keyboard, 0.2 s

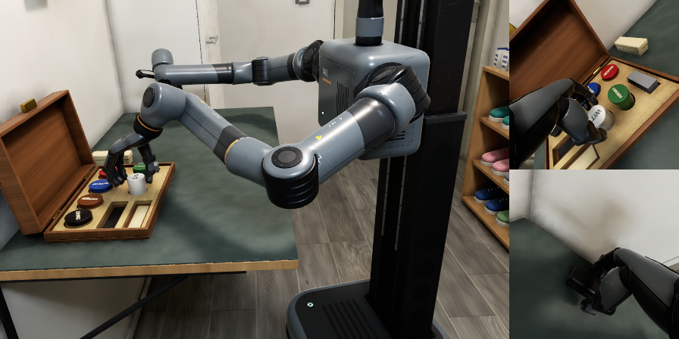R -338 461 1618, 0 100 0, 6 0 100, 54, tips 17 12 124, 27 82 125, 6 82 125, -16 82 121. L -306 438 950, 0 100 0, 98 0 -20, 50, tips 17 -14 124, 27 -80 125, 6 -80 125, -16 -80 121. Base. Camera 1296, -2 41 91, 100 4 0

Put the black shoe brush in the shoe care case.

L> r1
